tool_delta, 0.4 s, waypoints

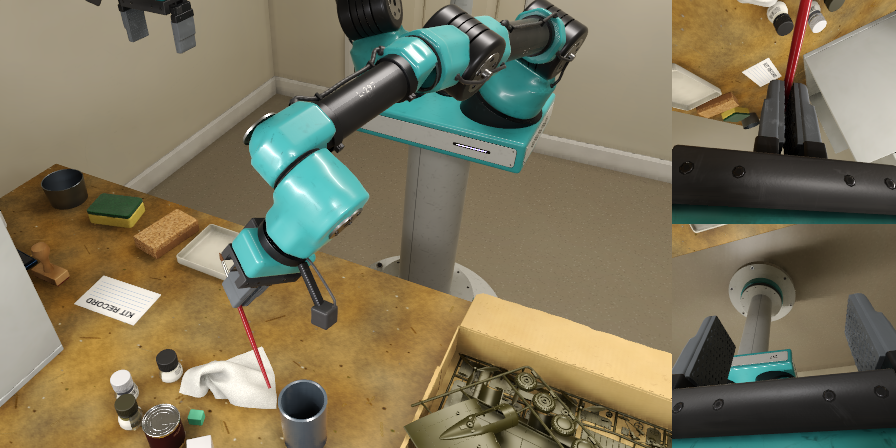R -293 352 936, 0 100 0, -87 0 49, 94. L -132 533 529, -60 80 4, -66 -46 -59, 5. Camera 729, -1 63 78, 100 1 0

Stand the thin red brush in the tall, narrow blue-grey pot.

R500500500 L530515476476492454495
